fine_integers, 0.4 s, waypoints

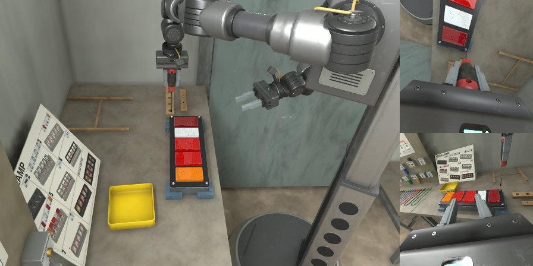R 334 -16 200, 69 69 -21, 71 -71 0, 41. L 600 9 219, 1 0 -100, 86 51 0, 32. Base. Camera 94 1015 967, 27 -70 -66, -91 -40 6
33399,-1569,20015,-19610,-8091,-15902,4056,60031,942,21887,15582,27207,33,3157,0,0,0

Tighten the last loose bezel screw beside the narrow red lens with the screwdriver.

33378,-1539,20024,-19600,-8095,-15915,4056,60020,909,21961,2721,31257,38,0,0,0,-1
